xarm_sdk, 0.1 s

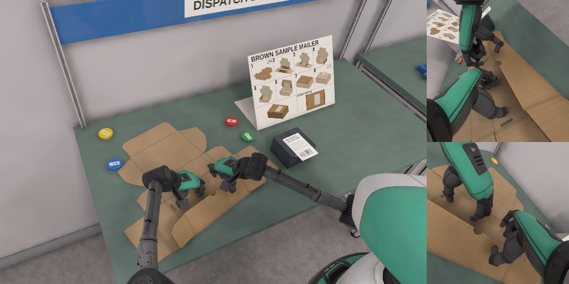R 535 -52 919, 2 0 -100, 99 14 2, 32, tips 15 15 108, 16 79 109, 6 43 74, -9 40 66, -21 39 60. L 548 62 897, 1 0 -100, -10 100 -1, 60, tips 14 -9 124, 22 -83 125, 5 -85 125, -12 -85 122, -27 -84 111. Base. Camera 53 371 1834, 53 -41 -74, -55 -83 7
right.set_servo_cartesian([534.5, -51.6, 918.8, 178.6, 0.2, 98.3])
right.set_gripper_position(281)
right.move_thumb(15.2, 14.6, 108.0)
right.move_index(15.6, 79.3, 108.6)
right.move_middle(6.1, 43.5, 74.1)
right.move_ring(-9.5, 40.2, 66.4)
right.move_little(-21.4, 39.4, 59.8)
left.set_servo_cartesian([548.3, 62.2, 897.2, -179.7, 0.6, -174.3])
left.set_gripper_position(532)
left.move_thumb(14.4, -9.1, 124.4)
left.move_index(21.7, -83.0, 125.4)
left.move_middle(4.8, -85.3, 125.4)
left.move_ring(-12.3, -84.6, 121.7)
left.move_little(-27.0, -83.6, 110.7)
base.move(0.0, 0.0, 0.0)

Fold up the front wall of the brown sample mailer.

right.set_servo_cartesian([523.0, -53.2, 925.5, 178.5, 0.2, 98.1])
right.set_gripper_position(244)
right.move_thumb(17.7, 18.2, 108.8)
right.move_index(15.6, 79.5, 108.7)
right.move_middle(6.1, 43.5, 73.8)
right.move_ring(-9.5, 40.2, 66.5)
right.move_little(-21.2, 39.4, 59.9)
left.set_servo_cartesian([546.5, 64.0, 881.9, -180.1, -0.1, -174.5])
left.set_gripper_position(509)
left.move_thumb(16.6, -12.6, 124.7)
left.move_index(20.9, -83.6, 125.6)
left.move_middle(5.3, -85.6, 126.5)
left.move_ring(-13.1, -84.8, 121.7)
left.move_little(-27.3, -87.2, 109.8)
base.move(-0.1, 0.0, 0.0)
